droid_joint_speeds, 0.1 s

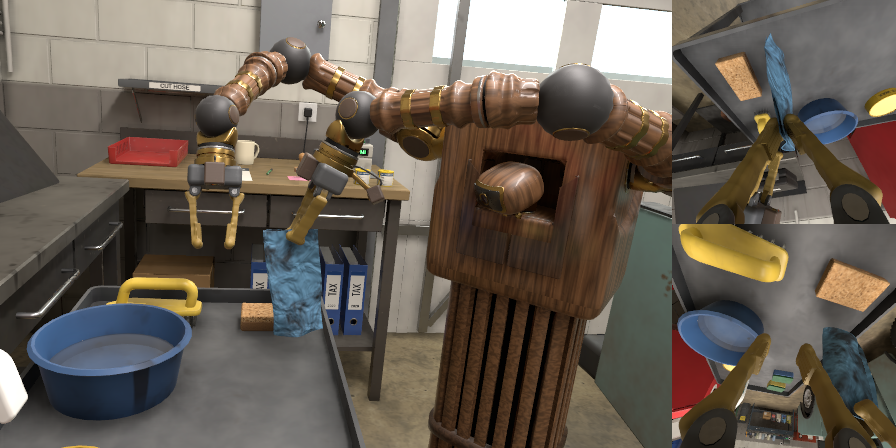R joints 140 58 24 99 -56 -48 -31, 499 -369 998, 25 28 -93, -73 68 1, 34. L joints 108 -18 78 70 94 62 -132, 441 -239 1028, 29 -28 -91, 68 73 -1, 3. Torso joints 414. Camera 1073 293 1265, -78 -57 -25, -60 80 8

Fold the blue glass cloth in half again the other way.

[-0.01, -0.01, 0.01, -0.01, 0.00, 0.00, 0.00, 0.66, -0.13, 0.15, -0.14, 0.18, -0.28, -0.39, 0.18, 0.94, 0.000]
